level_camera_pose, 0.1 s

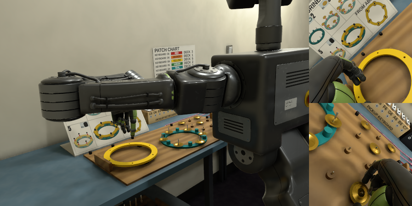R 322 424 1168, 1 100 0, -66 0 75, 24, tips 17 20 107, 17 73 108, 7 44 70, -10 40 63, -21 39 56. L -116 298 862, 0 100 0, 51 0 -86, 37, tips 15 -21 124, 24 -73 125, 7 -73 125, -10 -40 66, -21 -39 60. Base. Camera 439, -2 22 98, 100 7 0
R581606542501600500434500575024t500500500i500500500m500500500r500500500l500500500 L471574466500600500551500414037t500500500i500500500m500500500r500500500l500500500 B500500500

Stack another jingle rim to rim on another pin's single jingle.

R581605542501600500434500575009t500503499i500496498m500500498r500500499l501501499 L471574466500600500551500414038
